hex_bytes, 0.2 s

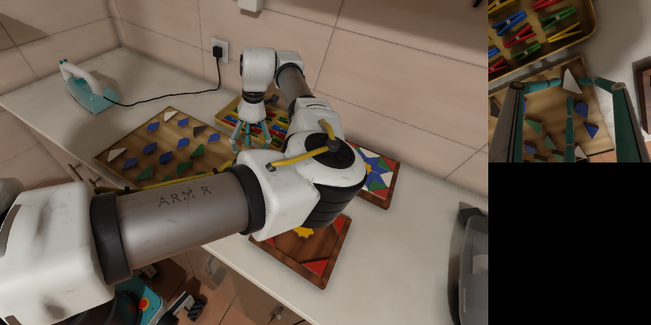R 43 556 523, 0 100 0, 8 0 -100, 43, tips 0 -28 199, 24 14 199, -24 14 199. Base. Camera 598, 4 76 64, 100 -5 0

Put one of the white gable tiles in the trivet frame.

8037FD880800800800C03800800800800800800800800800800800800
